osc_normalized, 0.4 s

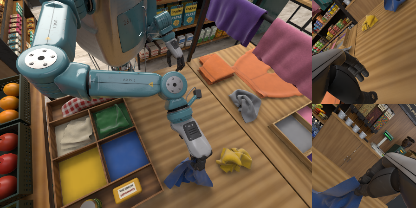R 667 -418 965, 31 -22 -92, 75 -54 38, 0, tips 15 41 126, 22 49 125, 6 48 126. L 398 1 853, 9 -2 -100, -97 23 -9, 36, tips 15 -21 124, 21 -72 125, 4 -72 125. Base. Camera 595 -547 1379, -25 47 -85, 85 52 4

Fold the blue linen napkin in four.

[-0.073, 0.107, 0.238, 0.028, 0.044, 0.028, 1.00, 0.000, 0.000, 0.000, 0.000, 0.000, 0.000, 0.000, 0.000, 0.000, 0.000, 0.000, 0.000, 0.000, 0.000, 0.000, 0.26, 0.000, 0.000, 0.000, 0.000, 0.000, 0.000, 0.000, 0.000, 0.000, 0.000, 0.000, 0.000]
